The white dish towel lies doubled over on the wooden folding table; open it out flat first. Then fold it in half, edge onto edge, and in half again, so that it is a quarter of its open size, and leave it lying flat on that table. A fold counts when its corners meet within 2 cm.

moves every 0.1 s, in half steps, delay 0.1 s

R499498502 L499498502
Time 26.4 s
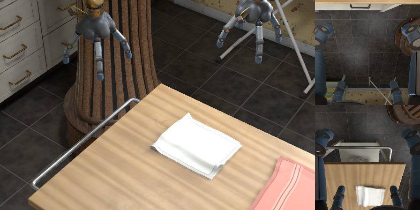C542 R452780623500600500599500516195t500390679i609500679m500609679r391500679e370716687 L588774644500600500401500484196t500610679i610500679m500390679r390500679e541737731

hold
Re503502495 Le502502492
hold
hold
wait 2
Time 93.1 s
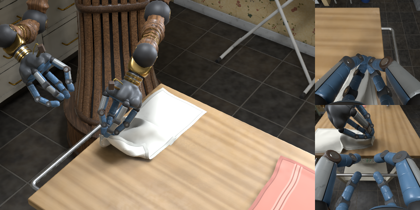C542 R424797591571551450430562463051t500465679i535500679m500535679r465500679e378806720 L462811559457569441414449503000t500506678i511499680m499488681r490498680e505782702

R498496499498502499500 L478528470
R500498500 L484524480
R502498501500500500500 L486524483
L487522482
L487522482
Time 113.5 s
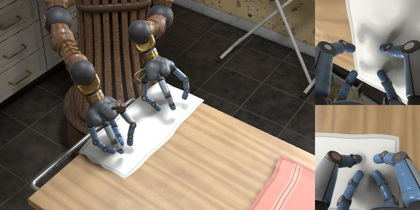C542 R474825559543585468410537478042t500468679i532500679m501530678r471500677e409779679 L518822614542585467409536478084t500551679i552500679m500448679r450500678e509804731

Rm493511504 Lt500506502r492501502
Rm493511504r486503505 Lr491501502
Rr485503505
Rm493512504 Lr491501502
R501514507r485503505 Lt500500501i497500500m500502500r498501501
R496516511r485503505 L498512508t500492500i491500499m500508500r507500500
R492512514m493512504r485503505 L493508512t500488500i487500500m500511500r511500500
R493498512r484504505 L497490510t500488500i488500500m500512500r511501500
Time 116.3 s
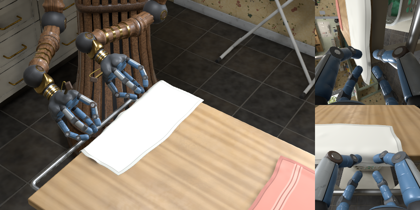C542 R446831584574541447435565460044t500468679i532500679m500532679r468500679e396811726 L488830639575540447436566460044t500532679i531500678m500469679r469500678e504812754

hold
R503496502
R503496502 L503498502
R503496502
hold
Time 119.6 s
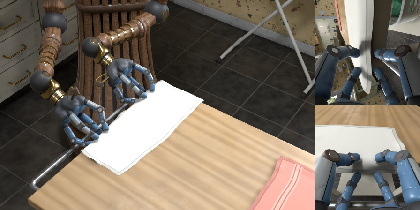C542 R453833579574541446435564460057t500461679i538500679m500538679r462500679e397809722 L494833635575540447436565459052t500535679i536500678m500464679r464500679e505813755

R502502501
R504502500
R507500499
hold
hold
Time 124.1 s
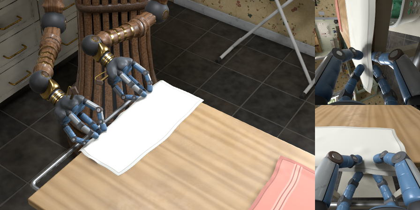C542 R452833580575539446436565459041t500470679i532500679m500531679r471500679e396809723 L493832635574541446435564459027t500522679i527500679m500476679r474500679e505813755

Rt500505500i495500500m500494500r506500499 L501496503t500495500i495500500m500506500r505500500
R499494502t500505500i495500500m500494500r506500499 L501496503t500495500i495500500m500506500r505500500
R498494503t500505500i495500500m500494500r506500500 L498496503t500495500i495500500m500506500r505500500
R498494503t500505500i495500500m500494500r505500500 Lt500495500i495500500m500506499r505500500
Rt500505500i495500500m500494499r505500500 L501496503t500494500i495500500m500507499r505500500
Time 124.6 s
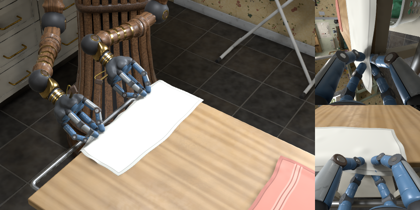C542 R452832580574539446436565459027t500477679i525500679m500524679r479500679e396809723 L493831636574541446435564459013t500515679i521500679m500483680r480500679e505813755

R501494503t500505500i495500500m500494500r506500500 L501496503t500494500i495500500m500507499r506500500
R500494504t500505500i494500500m500494500r506500500 L501496503t500494500i495500500r506500500
R498494503t500505500i494500500m500494500r506500500 L501496503t500493499i494501499m499508499r507500499
Rt500505500i494500499m500493499r506500499 L501496503t500492499i492501499m499510500r508500499
R500496504t500506499i494500499m500494499r507500499 Lt500497498m499507499r508500499
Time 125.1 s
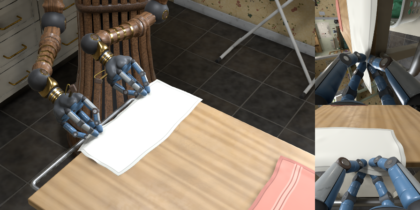C542 R451831581574539446436565459011t500485679i518500679m500515680r486500680e396810723 L492830636574541446435564459004t500510681i517499681m501487681r486500681e505813755

R500496504t500506499i494500499m500494499r508499499 Lt500497497i496502498m499504496r511499500
R498494503t500503499i494501499m500493499r509499500 Lr512499498
Ri498501499m500491500 Lt500480490i478501487m498526486r523499484
R500496504t500502498m500490499r504498496 Lt500469482i463501474m498543473r538499468
R500494504t500510495i488501494m500486492r516498492 Lt500472483i465502476m497541475r535499470
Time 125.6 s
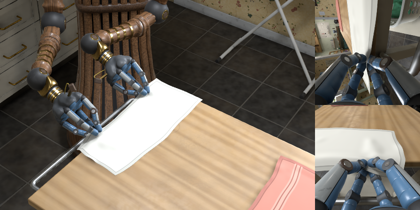C542 R450830581574539446436565459006t500486681i515499680m500512683r489502683e396810724 L492830636574541446435564459001t500509681i513497680m503488682r490501683e505813755

Rt500523487i470501481m500469476r534499478 Lt500476486i471504481m497535478r531500477
Rt500533477i456501465m499456459r548499462 Lt500479488i475504485m498531481r527500481
Rt500535474i455502461m499452455r552499455 Lt500476485i470504480m498536476r532500477
Ri457502463m499453457r552499456 Lt500472482i466504476m498541472r536500473
Lt500469479i462504471m498545467r540500468
Lt500466476i458504467m498549462r544500463
R502496501502500501500 L503496502t500462472i453504460m498555454r549500456
R504484500 L504486500
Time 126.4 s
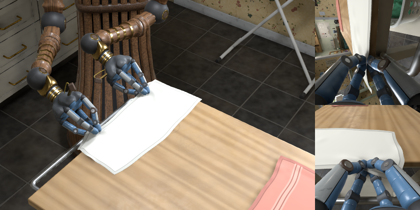C542 R450830581575539446436565459002t500488680i511498678m501510681r491501682e396810724 L492830636574540446435564459000t500508681i512496680m502489683r489500681e505813755

R508472498 L511476497502500501500t500465474i456504464m498552458r546501460
R517466491502502505500 L519466490503500502500t500470480i463504472m498545467r540501469
R525462484505502507500 L529462484504500505500t500467477i459504468m498549462r543500464
R535458478507504508500 L537460479506500510500t500464474i455504463m498553457r547500459
R539456476508506511500 L539458476508498511500t500462472i454504460m498555454r549501456
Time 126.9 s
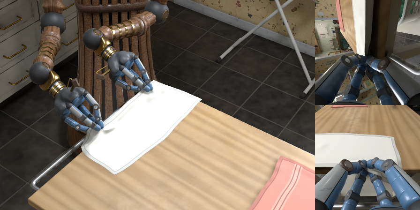C542 R453823579573542446434565461002t500488680i511498678m501510681r491501682e397808720 L496823633573543447434564461000t500508681i512496680m502489683r489499681e506812753

R539456476509506512500 L541456475506498510500
R539458476509506512500 L540458477506500510500
R539466476508506514500 L540466477508500511500t500463472
R539474476507508513500 L540474477508500511500
R538486477508508511500 L540488477506500510500
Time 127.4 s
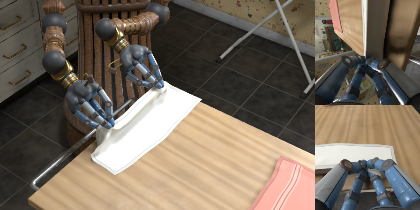C542 R464813571565554447426560470002t500488680i511498678m501510681r491501682e400803708 L506813626568555451427559466000t500507681i511496679m501489683r489499681e506810746

R535498478509508509500 L539500478506500510500
R533510477509508509500 L538510477508500511500
R532520479509506512500 L538522477509500512500
R532526479509506512500 L540528477509500512500i457504463
R535530478509508509500 L540536481509500509500
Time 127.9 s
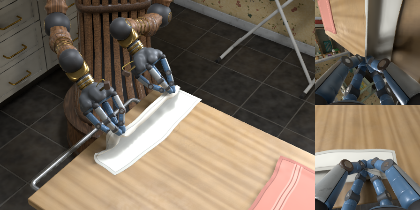C542 R473815565556565448418554480002t500488680i510497678m501510681r491501682e405796698 L516814619562564455421554469000t500508681i511497679m500490683r489500681e508808740

R533526482507506508500 L533528482506500510500i458503464
R526522487503504506500 L529524484505500507500
R520518488 L523522488
R517516494 L519516490
R509506496 L509508496
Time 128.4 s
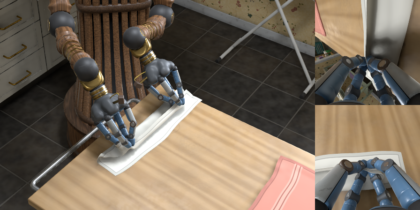C542 R480822559549571450415550487002t500488680i510497678m501509681r491501682e410791691 L524822613558571459418550472000t500507681i508496678m499489684r489501681e510807737

Lt500465474i461504466m501552457r546499460
L501498503t500470480i467504475m501545467r540499469
Lt500476485i474504482m501537476r532499477
L502498501499500502500t500479488i479504487m501532481r527499482
hold
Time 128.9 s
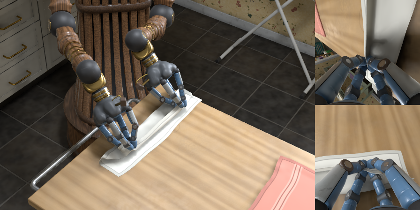C542 R482824558549571449415550486002t500488680i510497678m501509681r491501682e411790691 L526824612557571459418550472000t500508681i508496678m499489684r489501681e511807737

hold
hold
L493490508
R501498503502500501500 L488480514
L485476515501502503500
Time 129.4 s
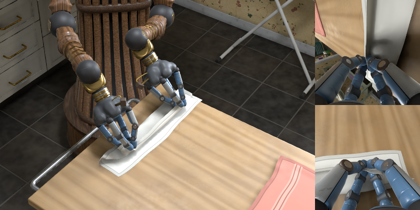C542 R482824558549571450414550487002t500488680i510497678m501509681r491501682e411790691 L525823613557571459418550472000t500508682i509496678m499488684r488501681e511807737

L485478515503502504500
L485482515503504504500
L485484515503506504500
L489488512503506504500
L492494510503504504500
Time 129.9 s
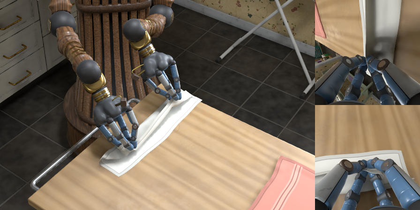C542 R482824558549571450414550487002t500488680i510497678m501509681r491501682e411790691 L521818616553574458415547477000t500508682i509496678m499488684r488501681e510808738

L503506504
R499498502 L511514497502502501500
L515518494503504504500t500477486i476504484m501535478r530499480
L513516493t500474483i472504479m501540473r535499475
L513516493501502503500t500470481i468504476m501545469r539499471
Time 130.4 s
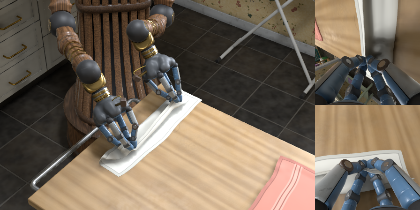C542 R482824558549571450414550487002t500488680i510497678m501509681r491501682e411790691 L522821616549576458413546480000t500508682i509496678m499488684r488501681e511808739

L512514495t500471482i469504477m501543470r538499472
L506508497500502500500t500478486i477504484m501535478r530499479
L502502501500502500500t500479488i479504486m501533481r528499482
hold
Li478504486m501533480
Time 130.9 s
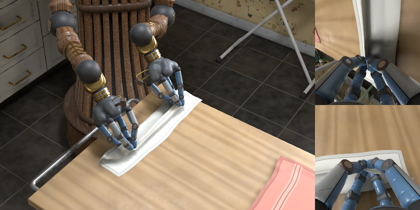C542 R482824558549571450414550487002t500488680i510497678m501509681r491501682e411790691 L524824614548577458413545482000t500508682i509496678m499488684r488501682e512808739

hold
hold
hold
L499498502
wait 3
R502496501t500533475i458503464m499454459r551499457 Li478504486m501533481
R502496501501496503500t500523482i469503475m499467472r538499470 Lt500488491i487504490m501523486r519499486
R500496500t500502494i493503492m499492489r509499489 L502498501t500504496i503504497m501502494r501499494
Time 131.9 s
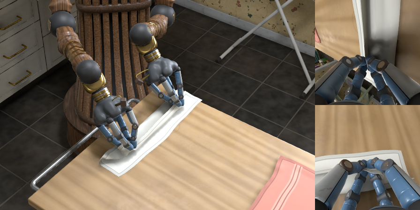C542 R482824558549571450414550487002t500488680i510497678m501509681r491501682e411790691 L524824614548577458413545482000t500508682i509496679m499488684r488501682e512808739

R500494500501496503500t500487500i512503500m499512498r487499497 L503496502t500509496i514504500m501485498r488499498
R501494498503494504500t500487500i515503502m500515499r483498498 L505496503t500517500i516504502m501485496r487498499
R499494493503492504500t500487502i517503504m500516501r483498499 L509496505502500501500t500516499i515503502m500485496r487498500
R499496486503492504500t500496500i508501502m500509501r491499500 L515496506t500508500i507501501m500494498r494500500
R500496479504490505500i502500501m500502501r498500501 L521496507502500501500t500501499i501500500m500499500r499500500
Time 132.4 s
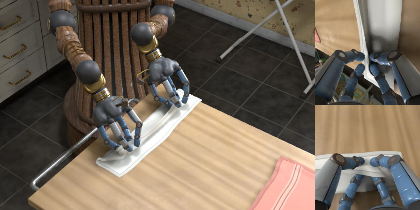C542 R482823557550573454414547483028t500475679i524500678m500523678r477500678e411786687 L525823615548577458412545482029t500525680i524500679m500476679r476500678e512808739

R500494475506490506500t500501500i498499500 L525496509501500503500t500498500
R499494477506490506500 L525494509501500503500t500493497i489500495m500509496r510500496
R497494476503492506500t500501500i499500500 L524496511502500501500t500484492i478500488m500521488r522500488
R497494476502494505500 L524496511502500501500t500501501i501500501m500499501r498500501
R497494476501496503500 L524496511
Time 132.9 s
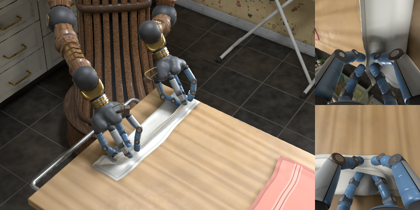C542 R482823550550578462413544477031t500475679i525500679m500525679r475500679e413775676 L531823616547578459412544483016t500518675i516500674m500483674r484500674e514809740

R496492477 L524496514t500510505i513500507m499487507r486499507
R496492477 L524496514t500503501i506500502m500495502r495500502
R495492476500500500500 L524494511i502500500
R497486480 L520488509
R499480486 L517480507
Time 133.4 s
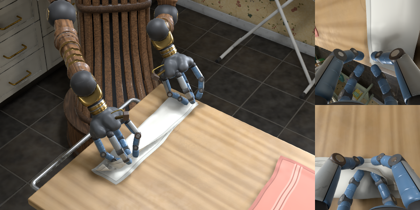C542 R481822543550579464413543475030t500475679i525500679m500525679r475500679e416764669 L538822619546579459412543483031t500525679i525500679m500475679r475500679e515810743

R499472490 L513472505
R498464495 L510466503502500501500
R496456503501500503500 L502458505504500505500
R490450513503500506500e490484490 L492450510507500508500
R488444518505500507500 L487444511509500509500
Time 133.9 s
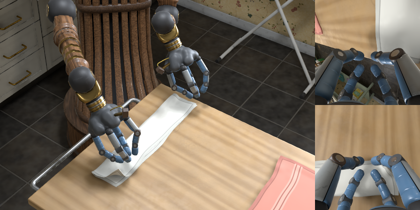C542 R480814540549579464413543476030t500475679i525500679m500525679r475500679e416759666 L541814620545580460411542484030t500525679i525500678m500475679r475500679e516808739

R488446518505500507500 L487446511509498509500
R490468513504500505500 L492466507506498506500
R496488507
R501498503
L501498503
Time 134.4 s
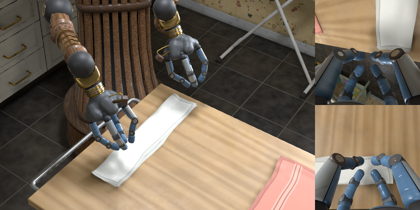C542 R478804543545583466411539477030t500475679i525500679m500525679r475500679e413759665 L538804622540585465408538486030t500525679i525500678m500475679r475500679e515805732

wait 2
R500496504
hold
R498496503
hold
R500498504
hold
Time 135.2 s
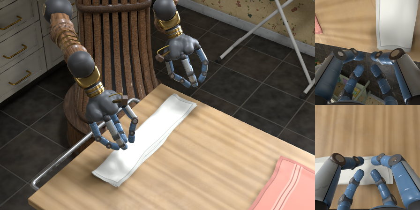C542 R478804543545583467411539477030t500475679i525500679m500525679r475500679e413758665 L538804622540585465408538486030t500525679i525500678m500475679r475500679e515805732

R489496503 L497502498498502508500t500506500i506500500m500494500r494500500
R471494502 L490510492497504521500t500507500i507500500m500493500r493500500
R458494502 L485514490494504531500
R453494502 L482514488493504533500
R454492500499500497500 L483514489495504534500
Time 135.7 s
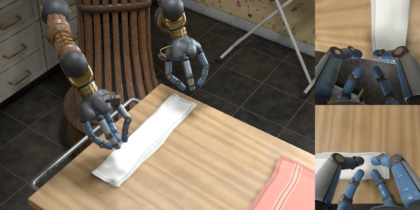C542 R471803543545583467411539477030t500475679i525500679m500525679r475500679e411760666 L535807620524589462403521487043t500531679i531500678m500469679r469500679e516805731

R456492501 L484514487494504536500
R454494500 L484516487492504535500
R456494501 L483516489493504533500
R456494501 L483516489493504533500
R454492500498500499500 L486516488493504533500
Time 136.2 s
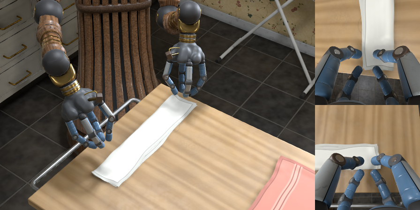C542 R458802542546582466411540477030t500475679i525500679m500525679r475500679e404762667 L529811616494590457401489490044t500532679i532500678m500468679r468500679e518805732

R456492501 L486516488492504535500
R456494501 L485518490494504536500
R456492501 L489520491495504529500
R456492501 L491522495496502516500
R454492500501500498500 L494526499496500507500
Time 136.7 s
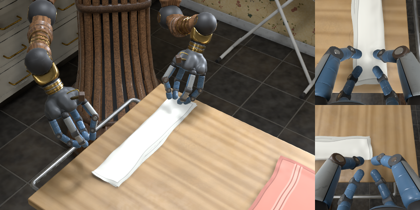C542 R446801542547582466412541477030t500475679i525500679m500525679r475500679e398764668 L524817612468583454408461495044t500532679i532500678m500468679r468500679e519806733

R453492502e473490494 L495530502
R456494501498500499500 L496530503
R461494501 L498524503500500500500
R474494502 L500516504
R487496502 L502508505
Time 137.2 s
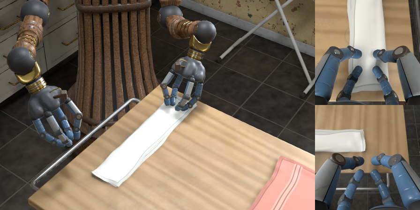C542 R434799541548581465412542477030t500475679i525500679m500525679r475500679e392764668 L523824612466582453409459495043t500532679i532500678m501469678r469501678e519808737

L508506511
L515504522m497498501
L522504530r497498501
L523502533m496496502r497497502
L521502532r496497502
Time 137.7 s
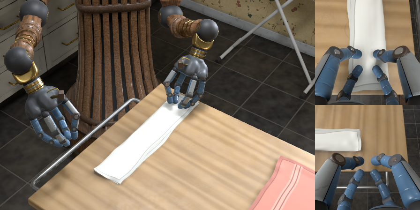C542 R433799541547581465412542477030t500475679i525500679m500525679r475500679e391764668 L526825616466582453409459495041t500532679i532500678m502471678r471502678e520809740

L520504530m496495502r496497502
L517504523m497495502r495497502
L508504514
L503504506m497494502
Lm496494502r494497502
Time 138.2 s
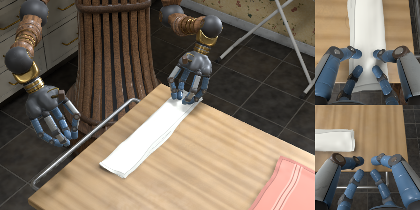C542 R433799541547581465412542477030t500475679i525500679m500525679r475500679e391764668 L530824621466582453409459495042t500532679i532500678m501470678r470501678e521810744

Lm496493503
hold
Lm496493503r494497502
Lm496493503r493497503
Lm496492503
R503498502
hold
Lm497492503
R501498503 Lr493497503
Lm497491503
L503506506
R503498499499498497500 L508508511
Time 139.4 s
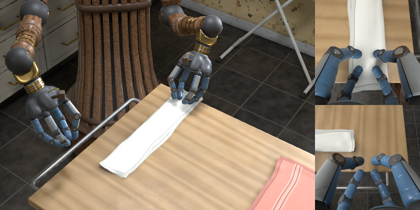C542 R433799541547581465412542477030t500475679i525500679m500525679r475500679e391764668 L530824621466582453409459495043t500532679i532500678m500469679r469500679e521810744

R505498496496498495500 L512508516r492497502
R507496495496500495500 L510508515
R509498496496500495500 L506504510m496491503
R508498493495500493500 L503486506
R507500492495500493500 L505468507499500502500
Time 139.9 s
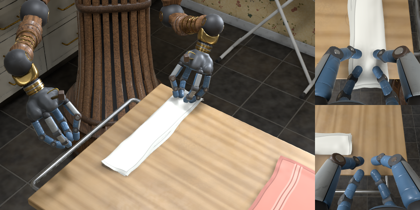C542 R435799539551578463414545474030t500475679i525500679m500525679r475500679e392764668 L531824624466582453409459495045t500532679i532500678m500467679r467499679e522811745

R507498492495500493500 L517468523489500508500r498500501
R506496494495500493500 L529478543478500515500m502505498r505502498
R506496497494500494500 L534488553472500521500m503507497r506503498
R507498495494500494500 L537494553471500523500
R506500494496500495500 L535506544470500522500m502504499
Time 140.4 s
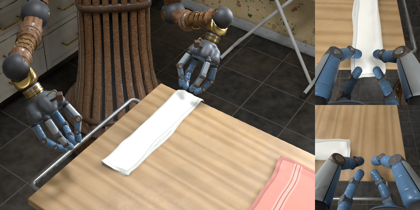C542 R437799536556572460417549472030t500475679i525500679m500525679r475500679e392764668 L537817632457569441414448502047t500532679i532500678m499466679r466500679e524814755

R503500495497502496500 L527516538470500520500
R503498499497500496500 L520524530472500521500r501500500
R502498501 L516532525472500521500
R502498501498500499500 L513538518474500518500
L509540512479500513500
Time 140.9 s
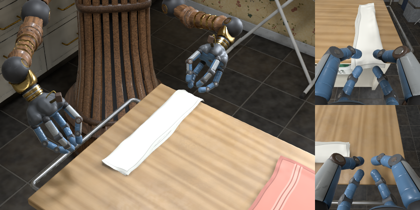C542 R438799535558570458419551471030t500475679i525500679m500525679r475500679e392764668 L543822640446542427426436517044t500532679i532500678m500468679r468500679e525817775

L505544507484500512500
L502542505487500511500
L500526504492500507500
hold
hold
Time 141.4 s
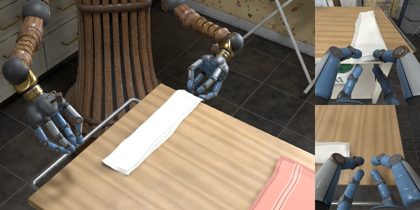C542 R438799535558569458419551471030t500475679i525500679m500525679r475500679e393764668 L544831641443528423432432526044t500532679i532500678m500468679r468500679e525817781

hold
hold
R498498503
hold
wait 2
L499504502495498502500t500506500i506500500m500494500r494500500
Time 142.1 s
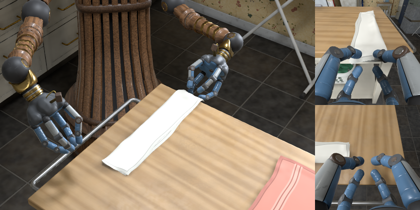C542 R438799535558569458419551471030t500475679i525500679m500525679r475500679e392764668 L544831641443528423432432526044t500532679i532500678m500468679r468500679e525817781

L500508500490498506500t500510500i510500500m500490500r490500500
L500510500489500508500
L499508497490500506500
L495506493493500505500
L491502488
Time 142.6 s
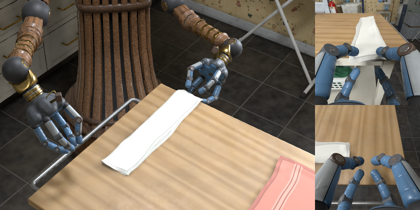C542 R438799535558569458419551471030t500475679i525500679m500525679r475500679e392764668 L544833640442519420435431531063t500541679i542500679m500459679r459500679e524817782

L487500486
L487500486
L488500484
L488498484
L491498491
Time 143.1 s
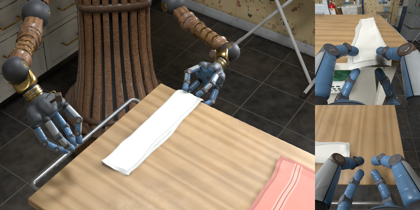C542 R438799535558569458419551471030t500475679i525500679m500525679r475500679e392764668 L540834635442518420435430532064t500542679i542500679m500459679r458500679e525817780

hold
hold
hold
L498498503t500496500i496500500m500505500r505500500
L498496503
L501496503t500496500i496500500m500505500r505500500
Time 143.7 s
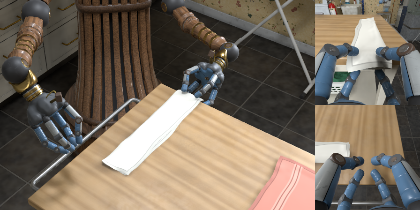C542 R438799535558569458419551471030t500475679i525500679m500525679r475500679e392764668 L539833635442518420435430531060t500540679i540500679m500461679r460500679e524817779

L503496504t500496500i496500500m500506500r506500500
Lt500496500i496500500m500505500r506500500
L500496504t500496500i496500500m500506500r506500500
L500496504t500496500i496500500m500501499r501500499
L501494503t500496500i496500500m500500499
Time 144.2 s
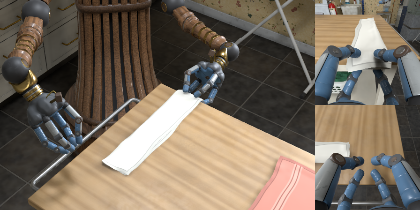C542 R438799535558569458419551471030t500475679i525500679m500525679r475500679e392764668 L540833635442518420435430531048t500533679i534500679m500466680r467499680e524817779

L503494504t500496500i496500500r500501499
L503496504t500496500i495500500
L501496503t500496500i495500500
L501496503t500496500i495500500
L500496504t500496500i495500500
